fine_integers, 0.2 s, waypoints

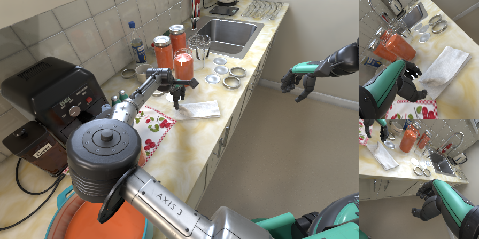R 439 -120 165, -1 0 -100, 99 14 -1, 36, tips 15 21 124, 21 72 125, 4 72 125, -13 73 122, -27 75 109. L 622 228 69, -3 0 -100, -86 51 2, 44, tips 15 -17 125, 22 -77 126, 4 -77 125, -13 -77 121, -27 -79 109. Camera 99 322 576, 64 -11 -76, -25 -97 -7
43918,-12002,16526,-20547,-23668,145,3593,1530,2135,12449,2105,7228,12511,387,7228,12533,-1251,7277,12162,-2727,7483,10948,62205,22786,6891,15489,-27076,-208,4437,1496,-1729,12458,2154,-7667,12569,372,-7665,12543,-1277,-7659,12129,-2720,-7875,10942

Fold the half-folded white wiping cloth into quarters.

43946,-12004,16513,-20546,-23666,147,3598,1532,2142,12450,2074,7305,12485,376,7290,12539,-1209,7271,12124,-2771,7446,10928,62426,22924,7655,17419,-25325,-522,4389,1489,-1741,12459,2144,-7660,12590,376,-7665,12545,-1275,-7677,12132,-2718,-7802,10962
